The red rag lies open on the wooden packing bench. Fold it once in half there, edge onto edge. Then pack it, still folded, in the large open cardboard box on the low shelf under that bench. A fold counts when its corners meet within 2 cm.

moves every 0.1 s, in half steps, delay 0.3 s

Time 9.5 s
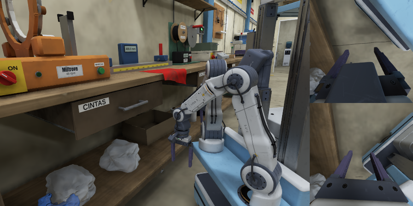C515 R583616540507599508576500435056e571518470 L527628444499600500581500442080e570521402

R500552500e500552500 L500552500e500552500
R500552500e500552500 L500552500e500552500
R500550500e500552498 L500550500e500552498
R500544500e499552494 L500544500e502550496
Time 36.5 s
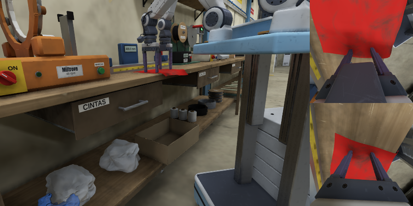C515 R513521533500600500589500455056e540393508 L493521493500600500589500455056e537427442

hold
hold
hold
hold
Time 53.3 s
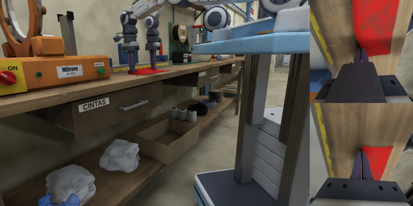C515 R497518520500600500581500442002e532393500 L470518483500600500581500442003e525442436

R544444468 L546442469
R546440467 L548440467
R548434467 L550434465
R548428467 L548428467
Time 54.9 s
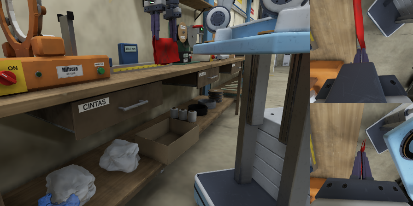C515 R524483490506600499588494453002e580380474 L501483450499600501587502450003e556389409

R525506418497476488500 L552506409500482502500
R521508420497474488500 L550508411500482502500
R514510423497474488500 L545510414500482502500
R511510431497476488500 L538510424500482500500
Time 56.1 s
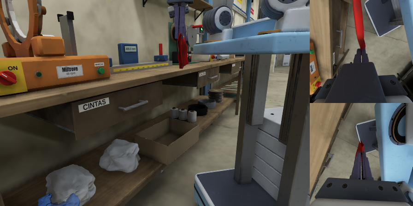C515 R532485459521598501596479483002e575379477 L520485415496600501596504471003e578380389

hold
hold
hold
hold
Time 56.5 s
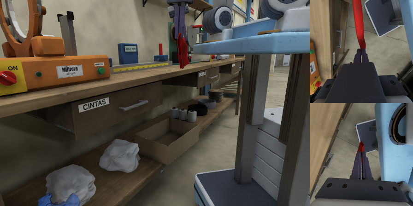C515 R532485459521598501596479483002e575379477 L520485415496600501596504471003e578380389

hold
hold
hold
hold
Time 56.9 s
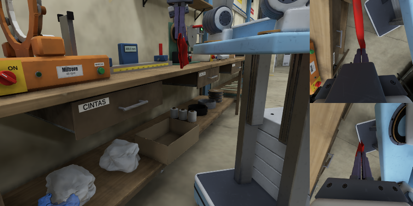C515 R532485459521598501596479483002e575379477 L520485415496600501596504471003e577380389

hold
hold
hold
hold
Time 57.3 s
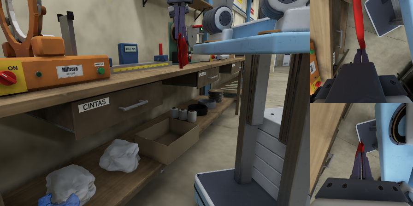C515 R532485459521598501596479483002e575379477 L520485415496600501596504471003e577380389

hold
hold
R500504500 L500506500
R500512500e498512500 L500512500e500512500
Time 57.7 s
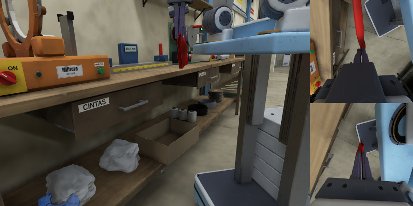C515 R532485459521598501596479483002e575379477 L520485415496600501596504471003e577380389

R500522500e498522500 L500522500e500522500
R500532500e502534500 L500532500e502534498
R500540500e502542500 L500540500e502542498
R500550500e498548500 L500550500e500548500
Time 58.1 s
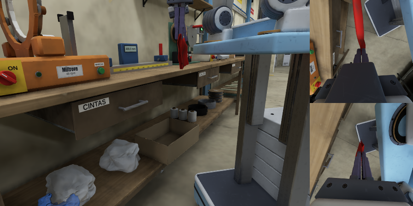C515 R532486459521598501596479483002e574380477 L520486415496600501596504471003e577380390

R500558500e494552497 L500558500e496552502
R500564500e490552497 L500564500e494554503
R500560500e494552497 L500560500e496554502
R500556500e496552500 L500556500e498552500
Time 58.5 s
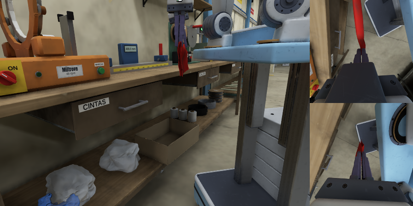C515 R532492459521598501596479483002e574386477 L520493415496600501596504471003e577387390

R500550500e502552500 L500550500e502552498
R500550500e502552500 L500550500e502552498
R500550500e502552500 L500550500e502552498
R500552500e498552500 L500552500e500552500
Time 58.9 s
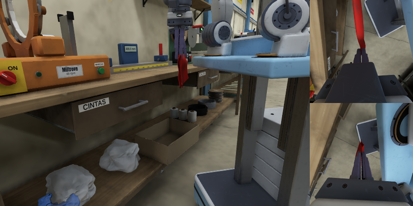C515 R532503459521598501596479483002e573395477 L520503415496600501596504471003e576396390

R500552500e500552500 L500552500e500552500
R500554500e498552500 L500554500e500552500
R500552500e500552500 L500552500e500552500
R500550500e500552500 L500550500e502552500
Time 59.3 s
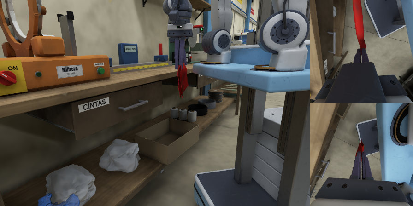C515 R532512459521598501596479483002e573404477 L520512415496600501596504471003e576405390

R500552500e500552500 L500552500e500552500
R500552500e500552500 L500550500e502552500
R500550500e502552500 L500550500e502552498
R500552500e500552500 L500552500e500552500
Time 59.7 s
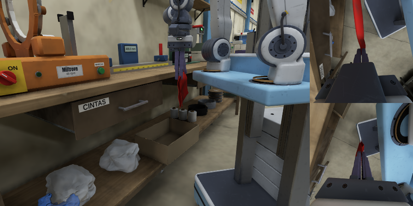C515 R532521459521598501596479483002e573413477 L520521415496600501596504471003e576414390

R500550500e502552500 L500550500e502552500
R500552500e500552500 L500552500e500552500
R500550500e502552500 L500550500e502552498
R500550500e502552500 L500552500e502552500
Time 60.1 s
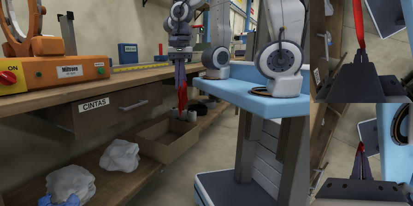C515 R532530459521598501596479483002e573422477 L520530415496600501596504471003e576423390

R500550500e500552500 L500552500e502552500
R500554500e498552500 L500554500e500552500
R500552500e500552500 L500552500e500552500
R502552500e500552500 L500552500e500552500
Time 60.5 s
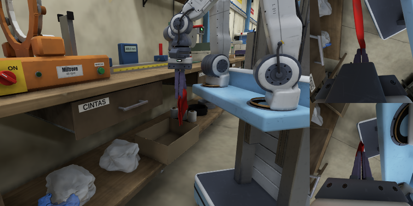C515 R532539459521598501596479483002e573431477 L520539415496600501596504471003e576432390

R502550500e502552500 L500550500e502552498
R500552500e500552500 L500552500e500552500
R500552500e498552500 L500552500e502552500
R500552500e500552500 L500550500e502552500
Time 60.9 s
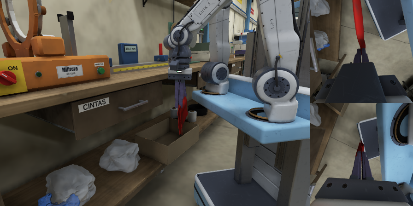C515 R532548459521598501596479483002e573440477 L520548415496600501596504471003e576441390

R500546500e504552500 L500546500e504552498
R500538500e510552503 L500538500e508550497
R500528500e508540503 L500528500e508538497
R500518500e504524500 L500516500e504524498
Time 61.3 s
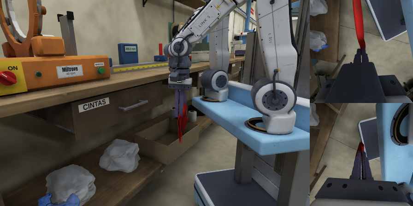C515 R532557459521598501596479483002e573449477 L520557415496600501596504471003e576450390

L500508500
hold
hold
hold
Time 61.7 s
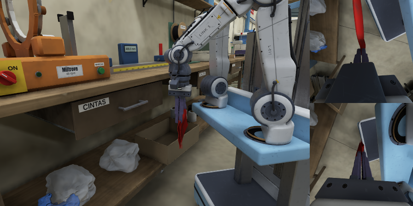C515 R532562459521598501596479483002e575457477 L520562415496600501596504471003e578457389

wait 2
R500506500 L500506500
R500514500e500514500 L500514500e500514500
R500524500e500526500 L500526500e502526500
R500534500e502538500 L500536500e504538498
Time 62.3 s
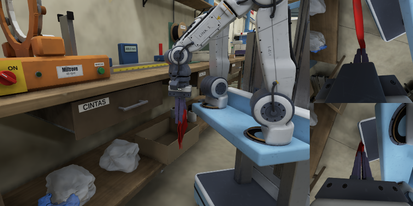C515 R532563459521598501596479483002e575457477 L520563415496600501596504471003e577458389

R500542500e502544500 L500542500e502544498
R500552500e498548500 L500552500e500550500
R500562500e492552497 L500560500e496552502
R500564500e490552497 L500564500e494554501
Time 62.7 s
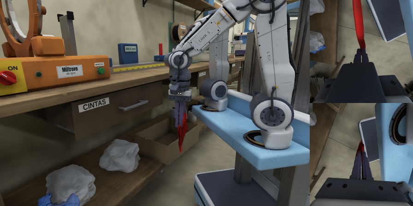C515 R532567459521598501596479483002e574460477 L520567415496600501596504471003e577461390

R500560500e492552497 L500560500e496554502
R500554500e498552500 L500556500e498552500
R500552500e500552500 L500552500e500552500
R500550500e502552500 L500548500e502552498
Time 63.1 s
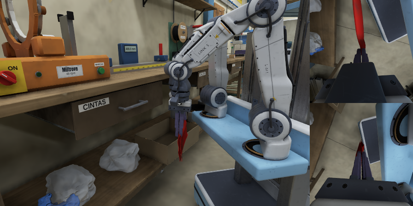C515 R532578459521598501596479483002e573469477 L520578415496600501596504471003e577470390

R500550500e502552500 L500550500e502552498
R500552500e500552500 L500552500e500552500
R500552500e500552500 L500552500e500552500
R500554500e498552500 L500554500e500552500
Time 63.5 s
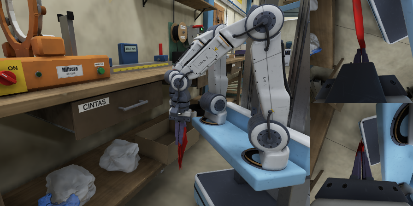C515 R532587459521598501596479483002e573478477 L520587415496600501596504471003e576479390

R500552500e500552500 L500552500e502552500
R500550500e500552500 L500550500e502552498
R500552500e500552500 L500552500e500552500
R500552500e500552500 L500552500e500552500
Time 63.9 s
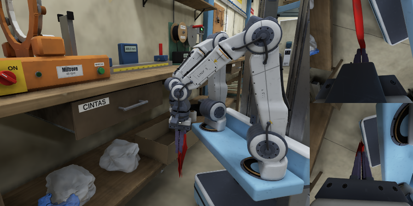C515 R532596459521598501596479483002e573487477 L520596415496600501596504471003e576488390

R500552500e500552500 L500552500e500552500
R500552500e500552500 L500552500e500552500
R500550500e502552500 L500550500e502552498
R500552500e500552500 L500552500e500552500
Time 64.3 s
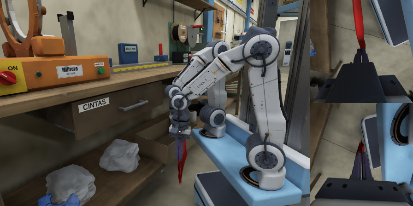C515 R532605459521598501596479483002e573496477 L520605415496600501596504471003e576497390

R500550500e502552500 L500550500e502552498
R500550500e500552500 L500550500e502552500
R500550500e500552500 L500550500e502552500
R500554500e498552500 L500552500e500552500
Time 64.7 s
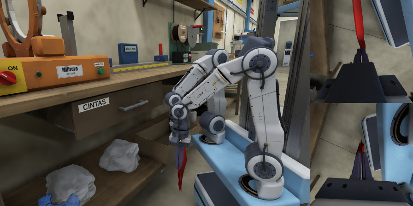C515 R532614459521598501596479483002e573505477 L520614415496600501596504471003e576506390

R500552500e500552500 L500552500e500552500
R502552500e500552500 L500552500e500552500
R500552500e500552500 L500552500e500552500
R500552500e500552500 L500552500e500552500
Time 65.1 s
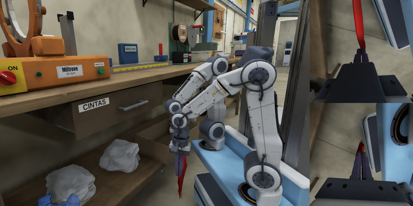C515 R532623459521598501596479483002e573514477 L520623415496600501596504471003e576515390

R500552500e500552500 L500552500e500552500
R500548500e502552500 L500550500e502552498
R500544500e506552503 L500544500e504552498
R500536500e510550503 L500536500e508548497
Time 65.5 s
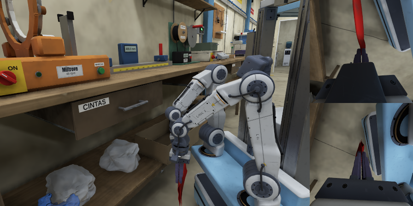C515 R532632459521598501596479483002e573523477 L520632415496600501596504471003e576524390

R500528500e506538503 L500526500e506536497
R500516500e502522500 L500516500e502522498
R500508500
L500504500
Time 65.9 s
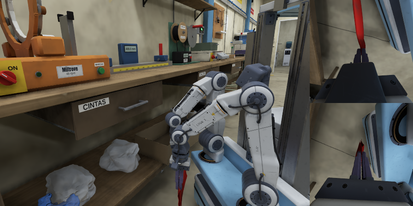C515 R532639459521598501596479483002e574532477 L520639415496600501596504471003e577533390

hold
hold
hold
R503496526498502496500 L501496526
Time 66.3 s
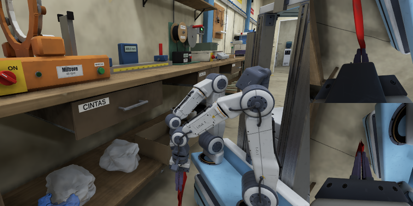C515 R532640459521598501596479483002e575535477 L520640415496600501596504471003e578535389

R506492555497504492500 L502492555500500502500
R510488577495508489500 L504488579500502502500
R509488583495508487500 L503486587502504502500
R511486586497508488500 L503486589
R511486588497508488500 L503486589502504500500
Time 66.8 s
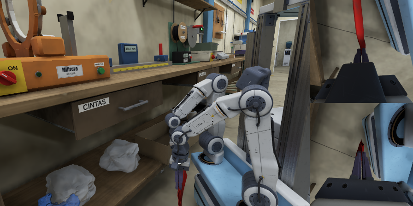C515 R532640463523597499596477482002e575535477 L520640418496600501596504471003e577535390

R511486590497508490500 L504484591502504500500
R510484592497508490500 L504484593502506500500
R512482594495508489500 L504482593502506500500
R514480594495508489500 L504482595502506500500
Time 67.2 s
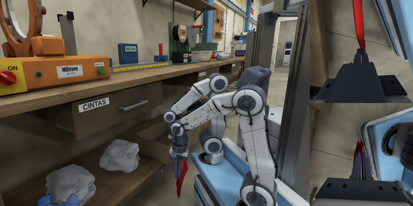C515 R534637477530595495593470478002e575535476 L520637433495600501595505469003e574536395

R516478594495510491500 L504478595502508500500
R520476593497512494500 L506474597502510500500
R525472591496512498500 L508470595502512498500
R527468589498514500500 L510468596502514498500
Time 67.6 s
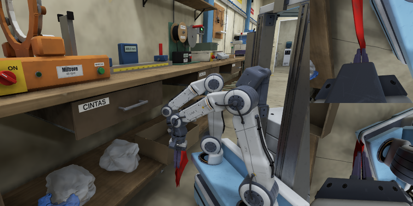C515 R536634493534593489590464475002e571535477 L521634449495600502594505466003e571538401

R531462586498516504500 L510464592502516496500
R536458582499518506500 L512460592502518496500
R540456577499518512500 L513456588503522494500
R543452571501520514500 L513452584503524494500
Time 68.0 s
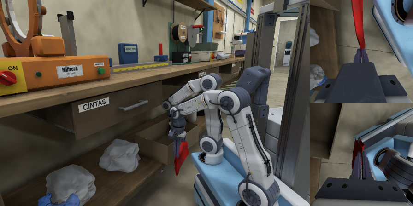C515 R540630508535592484587462469002e568535479 L523630466496600503592505460003e568541410

R543450567502522518500 L514450580503526494500
R541450565506522521500 L514450580505526494500
R535450564508522521500 L510452579504526496500
R529454565512520523500 L504454581506526499500
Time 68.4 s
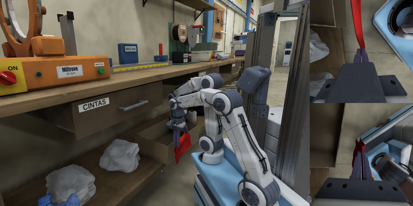C515 R547622522527594479585467460002e570535480 L525622481499600504586503449003e565545418

R517458566514518524500 L495458582508524503500
R507464567518516524500 L485462581511522507500
R491470569522514524500 L475470580515518512500
R479476570523512527500 L468476577516516516500
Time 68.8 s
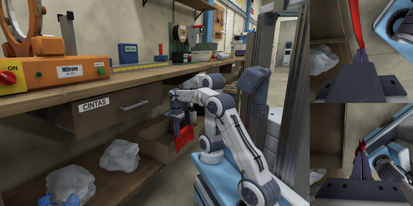C515 R553614533512597480583480448002e571535479 L527614495502600506577502437003e563550427

R467482569525510527500 L460482572520512518500
R459486568528508525500 L454486570522510520500
R455490564530506523500 L453490565522508520500
R453492561530504523500 L451492563522506522500
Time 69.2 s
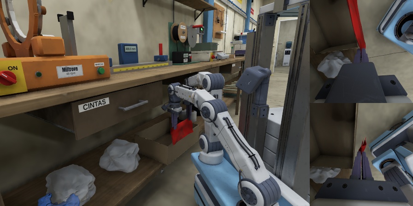C515 R553608545496600491579498439002e571535479 L524608509498599513569511428003e559559437

R454494557528502523500 L452494559522506520500
R456494554524502521500 L456494554522506520500
R470496537517500514500 L470496537
R484498518509500507500 L484496520
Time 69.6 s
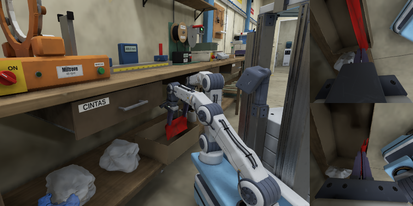C515 R546606556482598508576519438002e571535479 L516606520487596526563528427003e557564441

R495498506 L493498507504500502500
hold
hold
hold
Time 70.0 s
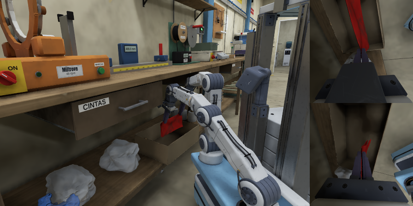C515 R540606563473594519573533440002e571535480 L510605527480592535558540429003e556566442

hold
hold
hold
hold
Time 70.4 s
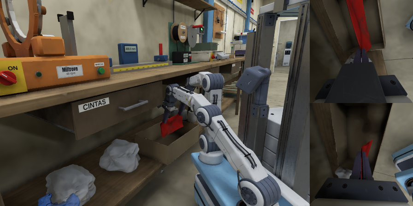C515 R540606563473594519573533440002e571535480 L510605528480591536558541429003e556565442

hold
hold
hold
hold
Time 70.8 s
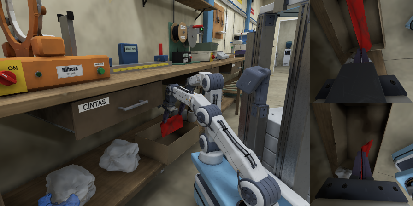C515 R540606563473594519573533440002e571535480 L510605528480591536558541429003e557565442

hold
hold
hold
hold
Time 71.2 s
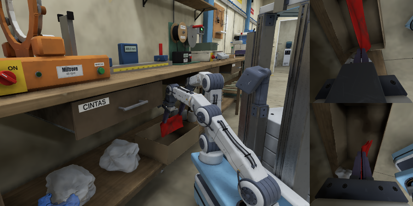C515 R540606563473594519573533440002e571535480 L510605528480591536558541429003e557565442

hold
R500528500498500498500 L500528500496498500500
R500558500497500494500 L500556500494496499500
R498580500495500491500 L500580500492494499500
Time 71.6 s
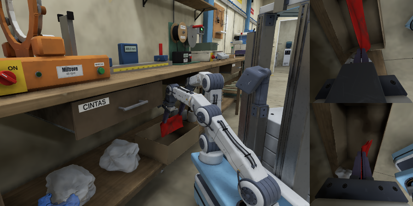C515 R540606563473594519573533440002e571535480 L510605528480591536558541429003e557565442

R498584500495500489500 L500584500492494499500
R500586500495500489500 L500584500492492497500
R500586500495500489500 L500586500492492497500
R500586500495500491500 L500586500492494497500
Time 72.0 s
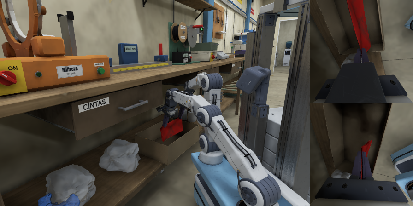C515 R540615563476596517574529440002e571535482 L510615528480592532560538429003e557566443

R500586502495500491500 L500586502492494499500
R500586500495500491500 L500586500492494499500
R498584502495500493500 L498584502494494499500
R489578507 L489578507500496502500
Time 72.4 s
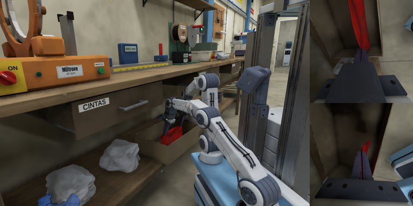C515 R540630563482597514576523439002e569536490 L510629528480594527563534430003e556569445

R480570516498500498500 L480570516506498505500
R467556525 L467556525509498507500
R458544534500502498500 L458544532513498509500
R456538536 L454538535513498511500
